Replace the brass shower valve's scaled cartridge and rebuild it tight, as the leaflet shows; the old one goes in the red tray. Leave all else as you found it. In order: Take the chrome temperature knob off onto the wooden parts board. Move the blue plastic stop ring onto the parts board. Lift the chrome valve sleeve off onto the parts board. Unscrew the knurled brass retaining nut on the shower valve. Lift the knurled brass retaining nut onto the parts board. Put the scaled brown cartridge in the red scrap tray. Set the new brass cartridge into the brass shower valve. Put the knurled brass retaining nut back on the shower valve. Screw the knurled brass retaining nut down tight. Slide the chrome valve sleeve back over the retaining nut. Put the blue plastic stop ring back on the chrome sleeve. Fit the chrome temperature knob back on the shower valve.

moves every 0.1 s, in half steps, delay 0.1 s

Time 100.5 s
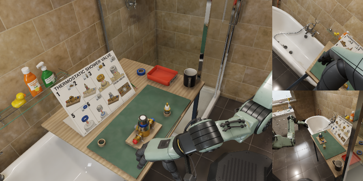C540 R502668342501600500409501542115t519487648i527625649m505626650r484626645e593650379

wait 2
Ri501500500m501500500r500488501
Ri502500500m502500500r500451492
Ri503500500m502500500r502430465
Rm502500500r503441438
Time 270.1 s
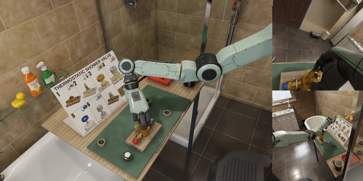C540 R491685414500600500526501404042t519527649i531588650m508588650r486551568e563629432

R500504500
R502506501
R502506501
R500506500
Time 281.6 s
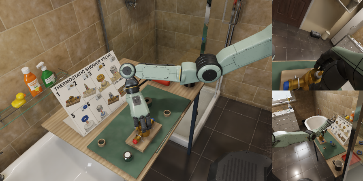C540 R491691414500600500526500403045t519522649i531586650m508586650r486549580e563630432

Rt501513498i499497499m500498499r500500497
Rt501520496i499494498m500495498r500500496
Rt501520496i499492498m500493498
Ri499491498m500492498r500500497
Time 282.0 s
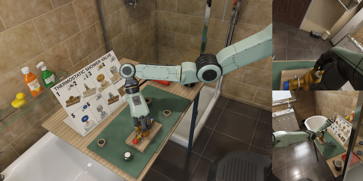C540 R491691414500600500526500403042t519525648i531586650m508586649r486549576e563630432

Rr500500497
Rr500500497
Rr500501497
Rr500501497
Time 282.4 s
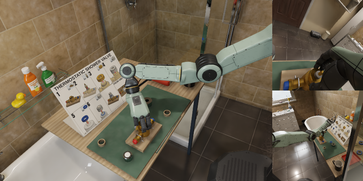C540 R491691414500600500526500403042t519525648i531586650m508586649r486549573e563630432

hold
Rr500501497
R500500500500506500500
R500500500500518500500
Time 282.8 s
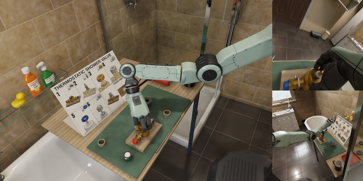C540 R491691414500600500525500403042t519525648i531585650m508586649r486550569e563630432

R500500500500534500500r500501498
R500500500500550500500
R500500500500560500500
R500500500500566500500
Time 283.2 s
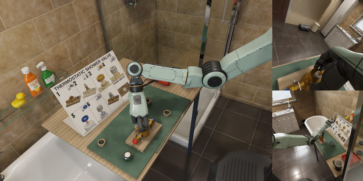C540 R491691414500600501495501400041t519525648i531585650m508586649r486551567e570639433

R500500500500572500500
R500500500500576500500
R501500498500578500500
R501500498500578500500
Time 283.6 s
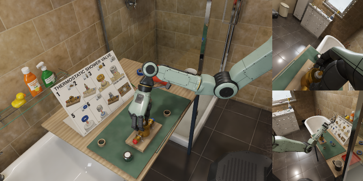C540 R491691414501600500442501418041t519525648i531585650m508586649r486551567e584654431

R500500500502576501500
R500500500502574501500
R500500500502572501500
R500500500502570501500
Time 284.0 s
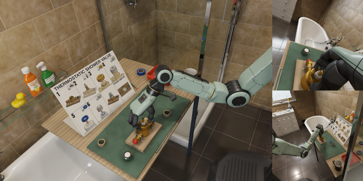C540 R490691414501600500407501464041t518525648i531585650m508586650r486551567e597663426

R500500500502570501500
R500500500502572501500t503518497
R500500500500572500500
R500500500501572498500
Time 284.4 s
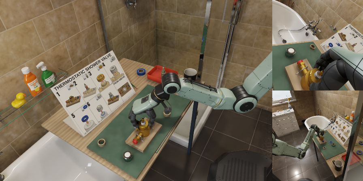C540 R490691414500600500402500518041t519525649i531585650m508586650r486551567e601665419

R500500500502572499500
R500500500502572499500
R500500500501576498500
R500502500501578498500
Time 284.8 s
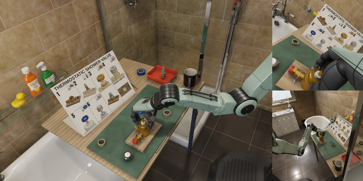C540 R490691415500600499426501567041t520525649i531585650m508586650r486551567e598663413

R500502500502580499500
R500500500501576498500
R500500500501568498500
R500500500501556496500
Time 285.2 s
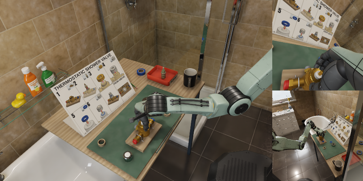C540 R490691415499600499476501597041t519525649i531585650m508586650r486551567e586654406

R500500500501538496500
R500500500499522498500
hold
hold
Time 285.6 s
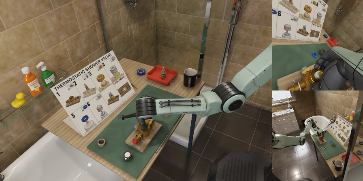C540 R491691415500600499502501600041t519525649i531585650m508586650r486551567e578646404

Rt502515497i499493499m500493498
Rt501506499i500497499m500497499
Rt500499500i500501500m500501500
hold
Rt500499500i500501500m500501500
Ri500501500m500501500
Rt500498500i500503500m500503500
Rt500495500i500505500m500505500r500499503
Rt500496500m500504500r500497507
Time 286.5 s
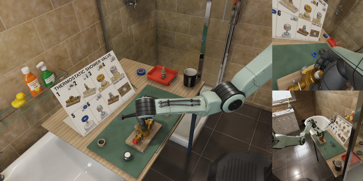C540 R491691415500600499501501600048t519522649i531589650m508589650r486551567e577646404

Rt500498500i499502500m500502500r500498509
Rr500498507
R502500501500488500500t501501500r500500505
R502500501500474500500r500500503
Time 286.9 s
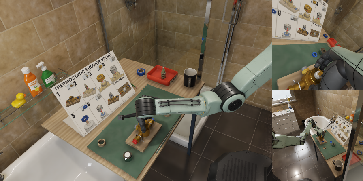C540 R491691415500600499500501600054t519519649i530592650m508592650r486548577e577646404

R500500500500456500500r500500502
R500500500500438500500
R502500501500428500500r500500501
R501500502499422502500
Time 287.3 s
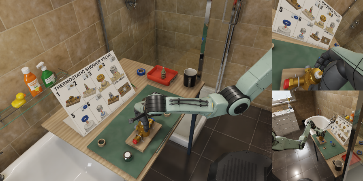C540 R490691415501600499462501592053t520520649i530592650m508592650r486548579e585654406

R499502502499422502500
R500502500499424502500
R500500500499426502500
R500500500499428502500
